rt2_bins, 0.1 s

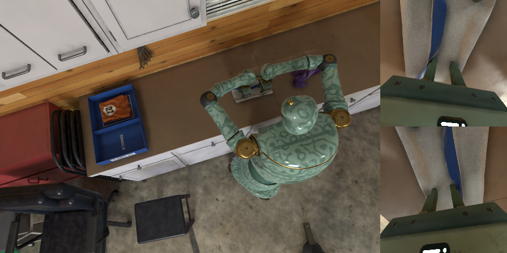R 472 -58 15, 0 1 -100, 100 -4 0, 31. L 480 69 15, 1 1 -100, -100 5 -1, 31. Base. Camera -65 461 1246, 33 1 -94, -28 -95 -11

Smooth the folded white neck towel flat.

0 129 128 128 128 128 128 171 129 128 128 128 128 128 172 128 128 128
